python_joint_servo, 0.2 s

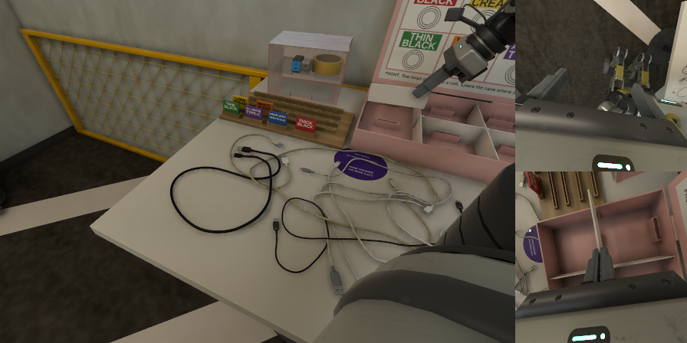R joints 91 96 -76 43 -69 92 -75, 292 -716 112, 49 22 -84, 41 -91 1, 2. L joints 19 147 14 91 152 -115 14, 233 330 412, 0 0 -100, 0 -100 0, 110. Torso joints 234. Base. Head -40 42. Camera 104 -54 364, 57 -48 -67, -64 -77 0
right.servo_j([1.585, 1.677, -1.327, 0.755, -1.210, 1.603, -1.305])
right.gripper.move(0.002)
left.servo_j([0.335, 2.558, 0.250, 1.592, 2.655, -2.013, 0.246])
left.gripper.move(0.110)
torso.move(0.234)
base.move(0.000, 0.000, 0.000)
head.move(-0.696, 0.733)

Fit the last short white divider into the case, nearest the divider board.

right.servo_j([1.574, 1.673, -1.344, 0.746, -1.193, 1.596, -1.312])
right.gripper.move(0.000)
